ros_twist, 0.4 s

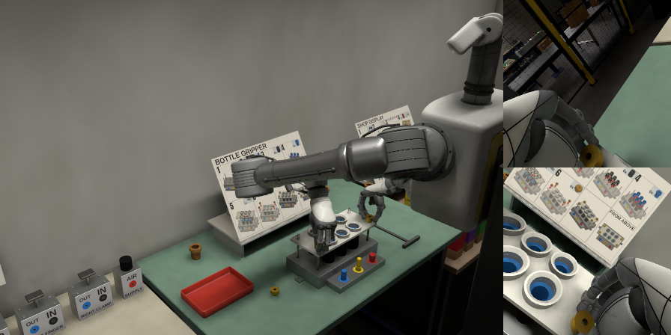R 398 -137 149, -1 2 -100, 100 4 -1, 21, tips 15 31 134, 26 70 135, 6 68 135, -11 47 60. L 400 124 150, 0 0 -100, 90 -44 0, 22, tips 15 -30 134, 27 -68 135, 7 -68 135, -11 -46 60. Base. Camera -432 1122 1016, 69 -59 -42, -66 -75 -1

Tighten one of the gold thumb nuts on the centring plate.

right_twist: {linear: {x: -0.001, y: 0.002, z: 0.000}, angular: {x: 0.00, y: 0.00, z: -0.33}}
right_gripper: {position: 0.006}
right_thumb: {thumb_x: 0.000, thumb_y: 0.000, thumb_z: 0.000}
right_index: {index_x: 0.000, index_y: 0.000, index_z: 0.000}
right_middle: {middle_x: 0.000, middle_y: 0.000, middle_z: 0.000}
right_ring: {ring_x: 0.000, ring_y: 0.000, ring_z: 0.000}
left_twist: {linear: {x: 0.001, y: 0.001, z: -0.001}, angular: {x: 0.00, y: 0.01, z: -0.15}}
left_gripper: {position: 0.007}
left_thumb: {thumb_x: 0.000, thumb_y: 0.000, thumb_z: 0.000}
left_index: {index_x: 0.000, index_y: 0.000, index_z: 0.000}
left_middle: {middle_x: 0.000, middle_y: 0.000, middle_z: 0.000}
left_ring: {ring_x: 0.000, ring_y: 0.000, ring_z: 0.000}
cmd_vel: {linear: {x: 0.000, y: 0.000}, angular: {z: 0.000}}
